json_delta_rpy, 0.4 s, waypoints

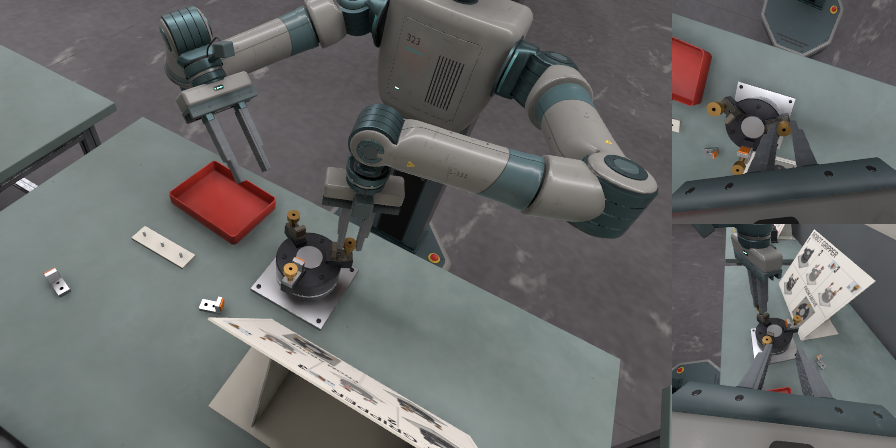R 613 -141 226, 22 70 -67, 95 -30 0, 44. L 587 71 149, 0 0 -100, -47 88 0, 24. Base. Camera 1063 237 805, -58 -25 -77, -52 84 12

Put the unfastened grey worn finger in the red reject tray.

{"right": {"position": {"x": -0.1, "y": -0.1, "z": 0.1}, "rotation": {"roll": -0.1, "pitch": 0.0, "yaw": 0.0}}, "left": {"position": {"x": 0.6, "y": -0.1, "z": 4.1}, "rotation": {"roll": 0.2, "pitch": -0.1, "yaw": 54.1}, "grip": 0.00}, "base": {"forward": 0.0, "left": -0.1, "turn_left": 0.0}}
